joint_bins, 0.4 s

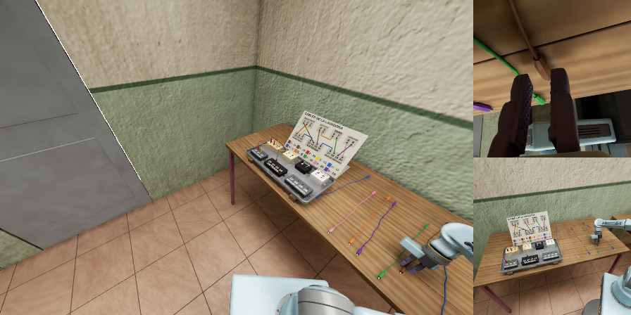R joints 101 80 68 87 152 -107 72, 250 -463 27, -22 36 -91, -86 -51 0, 17. Torso joints 584. Base. Camera 25 190 741, 76 5 -65, 6 -100 0

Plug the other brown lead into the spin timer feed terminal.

128 131 126 128 123 132 127 61 128 128 128 128
